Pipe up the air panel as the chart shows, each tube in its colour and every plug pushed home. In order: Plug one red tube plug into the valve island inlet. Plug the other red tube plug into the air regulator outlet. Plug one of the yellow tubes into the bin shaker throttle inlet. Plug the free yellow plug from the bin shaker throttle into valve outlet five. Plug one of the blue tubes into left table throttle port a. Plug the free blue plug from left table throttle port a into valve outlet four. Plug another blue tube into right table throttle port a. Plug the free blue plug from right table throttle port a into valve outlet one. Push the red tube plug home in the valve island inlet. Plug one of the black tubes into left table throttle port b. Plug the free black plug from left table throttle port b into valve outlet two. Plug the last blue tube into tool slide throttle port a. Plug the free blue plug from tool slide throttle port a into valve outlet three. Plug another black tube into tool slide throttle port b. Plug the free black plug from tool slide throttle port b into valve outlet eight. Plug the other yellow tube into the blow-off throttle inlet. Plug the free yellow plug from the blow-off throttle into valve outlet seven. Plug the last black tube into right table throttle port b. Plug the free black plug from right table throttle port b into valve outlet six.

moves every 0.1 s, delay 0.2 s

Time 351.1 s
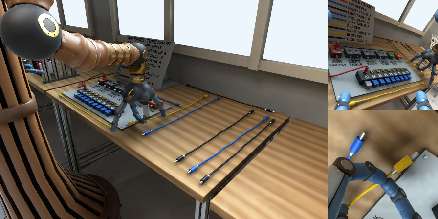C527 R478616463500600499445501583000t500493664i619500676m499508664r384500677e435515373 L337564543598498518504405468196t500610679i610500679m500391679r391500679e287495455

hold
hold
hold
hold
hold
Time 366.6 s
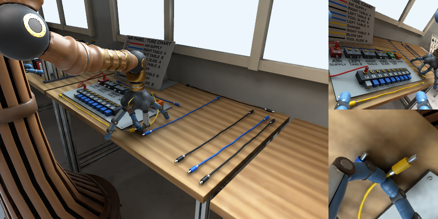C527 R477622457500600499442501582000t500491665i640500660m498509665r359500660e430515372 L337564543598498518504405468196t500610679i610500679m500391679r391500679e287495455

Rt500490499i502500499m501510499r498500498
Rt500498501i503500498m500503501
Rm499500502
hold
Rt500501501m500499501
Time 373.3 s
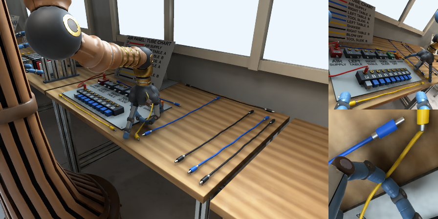C527 R483621468500600500415500553000t500491665i629500671m499510665r371500669e445517378 L337564543598498518504405468196t500610679i610500679m500391679r391500679e287495455

R500489502500499500500
R500487503500498500500r505500503
R500485505500497500500r506500503
R501484506499497500500
R501485507499498500500
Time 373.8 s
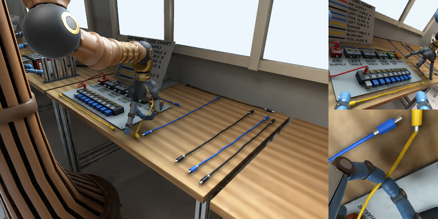C527 R483615468500600500414500551000t500491665i623500675m499510665r380500675e445515376 L337564543598498518504405468196t500610679i610500679m500391679r391500679e287495455

R501488506500498500500
R501493505
R501497502
R500499501
hold
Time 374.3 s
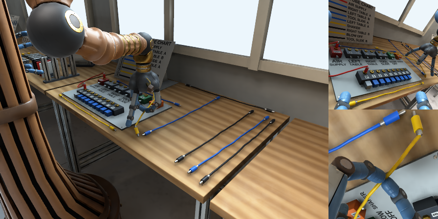C527 R484608471501600500412501548000t500491665i623500675m499510665r385500677e447515376 L337564543598498518504405468196t500610679i610500679m500391679r391500679e287495455

hold
hold
hold
R501493504500499499500
R503485508501498499500
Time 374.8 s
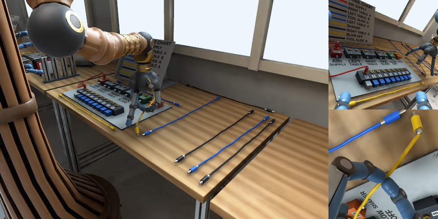C527 R484608471501600500412501548000t500491665i623500675m499510665r385500677e447515376 L337564543598498518504405468196t500610679i610500679m500391679r391500679e287495455

R505477513502497498500
R507472517502497497500
R508470518502497497500
R509470518503496498500
R510471519503496498500
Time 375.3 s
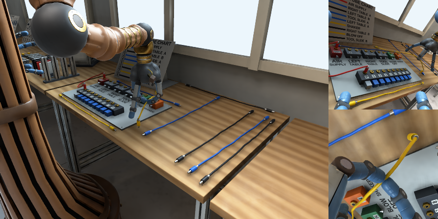C527 R486599476504600502410502544000t500491665i623500675m499510665r385500677e449515377 L337564543598498518504405468196t500610679i610500679m500391679r391500679e287495455

R511471519502496497500e512502509
R512471520503494495500
R512470521503493495500
R513469521503492494500
R515469522504492494500
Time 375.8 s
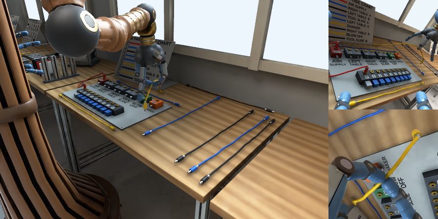C527 R492583486509599508407506537000t500491665i623500675m499510665r385500677e454516381 L337564543598498518504405468196t500610679i610500679m500391679r391500679e287495455

R516471524504492494500
R516472524504492494500
R515472523504492494500
R515471522503492494500
R516471522503492493500
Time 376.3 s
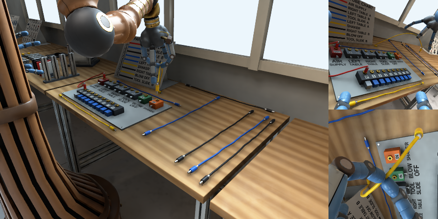C527 R500566498517597516404514523000t500491665i623500675m499510665r385500677e461518388 L337564543598498518504405468196t500610679i610500679m500391679r391500679e287495455

R517471522503492492500
R518471522502492492500
R518472522502492493500
R517472522503491493500
R518471520503491492500
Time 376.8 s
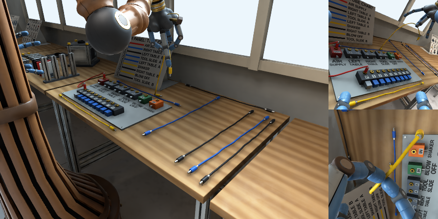C527 R510550510526594524403525508000t500491665i623500675m499510665r385500677e471518397 L337564543598498518504405468196t500610679i610500679m500391679r391500679e287495455

R518471516502492492500
R518472511502492493500
R518474505502493494500
R517475501502495495500
R516477500502496495500
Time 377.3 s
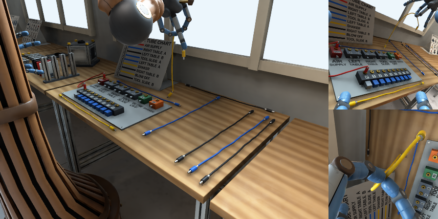C527 R520535520533589531407537494000t500491665i623500675m499510665r385500677e483513403 L337564543598498518504405468196t500610679i610500679m500391679r391500679e287495455

R516478500501497496500
R517479500500497497500
R518481501500497497500
R519482499501498496500
R517483498501498496500e509491497
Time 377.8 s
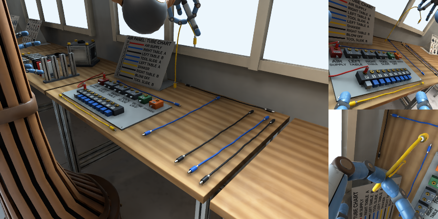C527 R530522520537586535411544487000t500491665i623500675m499510665r385500677e492506402 L337564543598498518504405468196t500610679i610500679m500391679r391500679e287495455

R513486498500498497500
R509491499500498498500
R504495500
hold
hold
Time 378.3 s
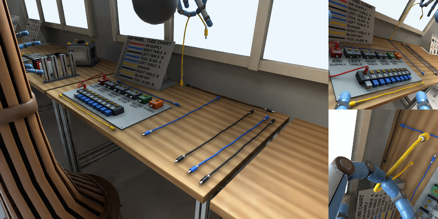C527 R539515520540584537414549483000t500491665i623500675m499510665r385500677e497500401 L337564543598498518504405468196t500610679i610500679m500391679r391500679e287495455

hold
hold
R497498500
hold
R498499500
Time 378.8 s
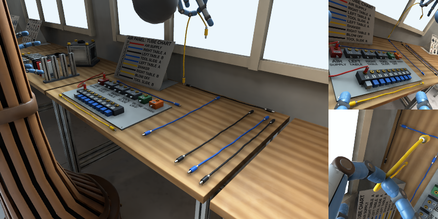C527 R539514520540584537414549483000t500491665i623500675m499510665r385500677e497500400 L337564543598498518504405468196t500610679i610500679m500391679r391500679e287495455

hold
hold
hold
hold
hold
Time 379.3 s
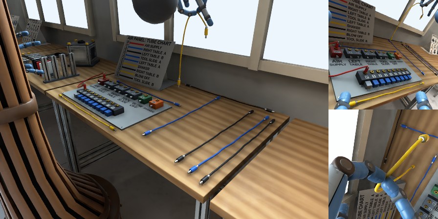C527 R539514520540584537414549483000t500491665i623500675m499510665r385500677e497500400 L337564543598498518504405468196t500610679i610500679m500391679r391500679e287495455

hold
hold
hold
hold
hold
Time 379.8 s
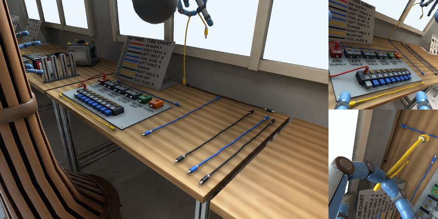C527 R539514520540584537414549483000t500491665i623500675m499510665r385500677e497500400 L337564543598498518504405468196t500610679i610500679m500391679r391500679e287495455

hold
hold
hold
hold
hold
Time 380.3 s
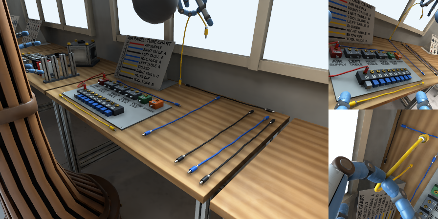C527 R539514520540584537414549483000t500491665i623500675m499510665r385500677e497500400 L337564543598498518504405468196t500610679i610500679m500391679r391500679e287495455

hold
hold
hold
hold
hold
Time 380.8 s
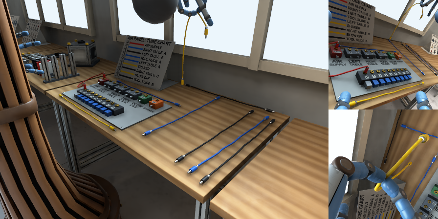C527 R539514520540584537414549483000t500491665i623500675m499510665r385500677e497500400 L337564543598498518504405468196t500610679i610500679m500391679r391500679e287495455

hold
hold
hold
hold
hold
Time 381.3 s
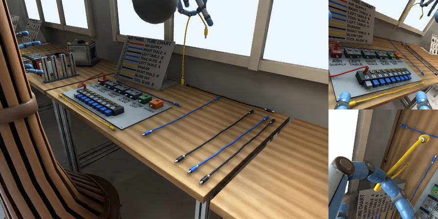C527 R539514520540584537414549483000t500491665i623500675m499510665r385500677e497500400 L337564543598498518504405468196t500610679i610500679m500391679r391500679e287495455

hold
hold
hold
hold
hold
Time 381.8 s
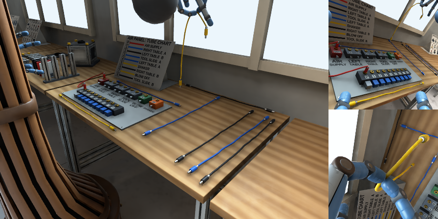C527 R539514520540584537414549483000t500491665i623500675m499510665r385500677e497500400 L337564543598498518504405468196t500610679i610500679m500391679r391500679e287495455

hold
hold
hold
hold
hold
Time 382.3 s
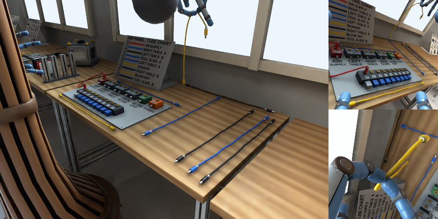C527 R539514520540584537414549483000t500491665i623500675m499510665r385500677e497500400 L337564543598498518504405468196t500610679i610500679m500391679r391500679e287495455

hold
hold
hold
hold
hold
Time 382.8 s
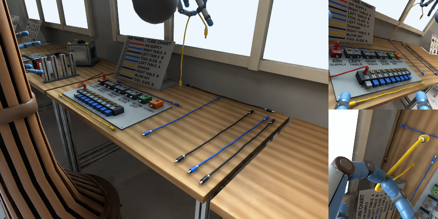C527 R539514520540584537414549483000t500491665i623500675m499510665r385500677e497500400 L337564543598498518504405468196t500610679i610500679m500391679r391500679e287495455

hold
hold
hold
hold
hold
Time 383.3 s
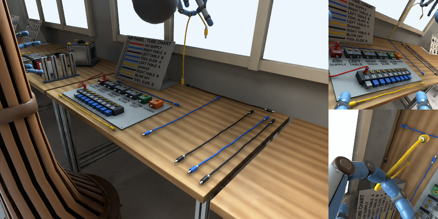C527 R539514520540584537414549483000t500491665i623500675m499510665r385500677e497500400 L337564543598498518504405468196t500610679i610500679m500391679r391500679e287495455

hold
hold
hold
hold
hold
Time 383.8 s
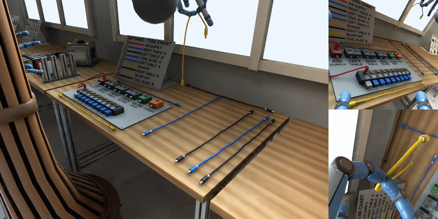C527 R539514520540584537414549483000t500491665i623500675m499510665r385500677e497500400 L337564543598498518504405468196t500610679i610500679m500391679r391500679e287495455

hold
hold
hold
hold
hold
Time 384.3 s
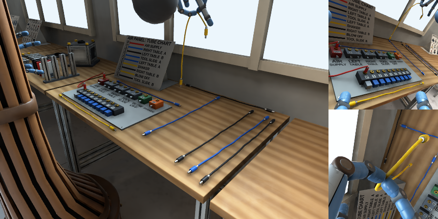C527 R539514520540584537414549483000t500491665i623500675m499510665r385500677e497500400 L337564543598498518504405468196t500610679i610500679m500391679r391500679e287495455

hold
hold
hold
hold
hold
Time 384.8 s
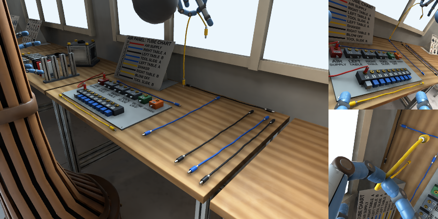C527 R539514520540584537414549483000t500491665i623500675m499510665r385500677e497500400 L337564543598498518504405468196t500610679i610500679m500391679r391500679e287495455

hold
hold
hold
hold
hold
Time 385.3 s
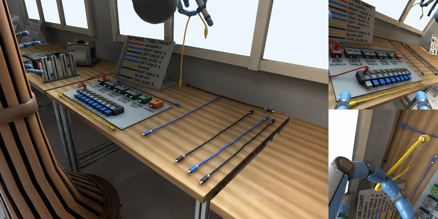C527 R539514520540584537414549483000t500491665i623500675m499510665r385500677e497500400 L337564543598498518504405468196t500610679i610500679m500391679r391500679e287495455

hold
hold
hold
hold
hold
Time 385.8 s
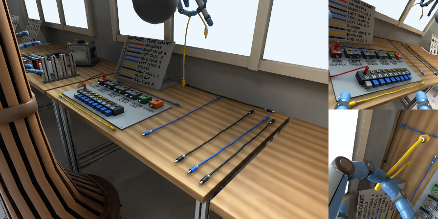C527 R539514520540584537414549483000t500491665i623500675m499510665r385500677e497500400 L337564543598498518504405468196t500610679i610500679m500391679r391500679e287495455

hold
hold
hold
hold
hold
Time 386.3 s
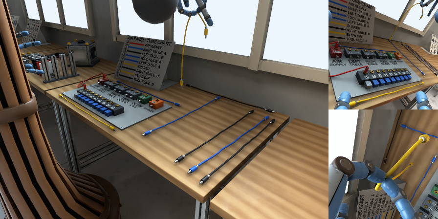C527 R539514520540584537414549483000t500491665i623500675m499510665r385500677e497500400 L337564543598498518504405468196t500610679i610500679m500391679r391500679e287495455

hold
hold
hold
hold
hold
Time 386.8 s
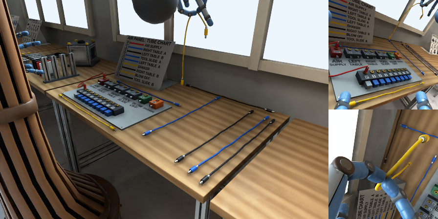C527 R539514520540584537414549483000t500491665i623500675m499510665r385500677e497500400 L337564543598498518504405468196t500610679i610500679m500391679r391500679e287495455

hold
hold
hold
hold
hold
